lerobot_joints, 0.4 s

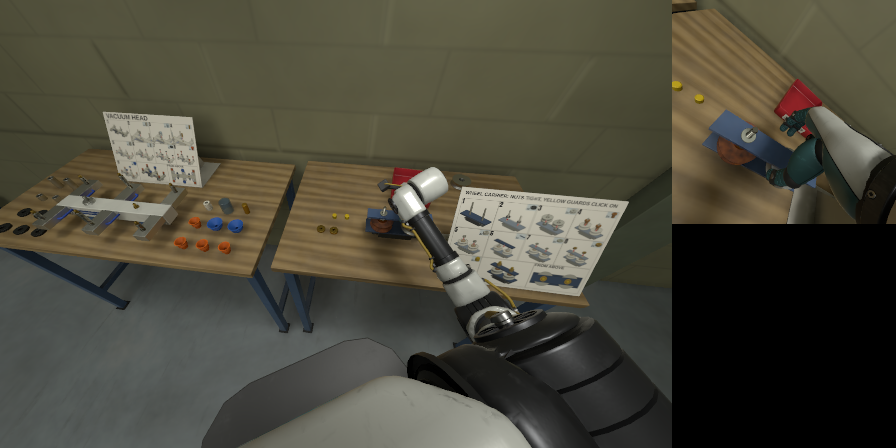R joints 9 33 106 14 -82 36, 471 -433 133, 0 0 -100, 87 -49 0, 64, tips 15 8 125, 24 87 126, 6 87 125, -10 40 66, -21 39 60. Torso joints 443. Base. Head -22 50. Camera 63 -34 692, 60 -24 -77, -37 -93 0
{"j1.pos": 8.8, "j2.pos": 33.5, "j3.pos": 105.9, "j4.pos": 13.5, "j5.pos": -81.8, "j6.pos": 36.0, "grip.pos": 67, "thumb_x.pos": 15.3, "thumb_y.pos": 7.7, "thumb_z.pos": 124.5, "index_x.pos": 23.9, "index_y.pos": 87.2, "index_z.pos": 125.6, "middle_x.pos": 6.1, "middle_y.pos": 87.2, "middle_z.pos": 125.3, "ring_x.pos": -10.0, "ring_y.pos": 40.4, "ring_z.pos": 65.6, "little_x.pos": -21.5, "little_y.pos": 38.9, "little_z.pos": 59.5, "t1.pos": 443.3, "forward.pos": 0.0, "left.pos": 0.0, "turn_left.pos": 0.0, "pan.pos": -22.0, "tilt.pos": 50.0}

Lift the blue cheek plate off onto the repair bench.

{"j1.pos": 8.1, "j2.pos": 32.6, "j3.pos": 104.6, "j4.pos": 12.5, "j5.pos": -80.0, "j6.pos": 35.7, "grip.pos": 55, "thumb_x.pos": 15.6, "thumb_y.pos": 17.0, "thumb_z.pos": 124.6, "index_x.pos": 23.9, "index_y.pos": 82.2, "index_z.pos": 125.6, "middle_x.pos": 6.1, "middle_y.pos": 81.9, "middle_z.pos": 125.3, "ring_x.pos": -9.9, "ring_y.pos": 40.4, "ring_z.pos": 63.6, "little_x.pos": -21.5, "little_y.pos": 39.9, "little_z.pos": 57.5, "t1.pos": 443.3, "forward.pos": 0.1, "left.pos": -0.2, "turn_left.pos": 0.0, "pan.pos": -22.0, "tilt.pos": 50.0}
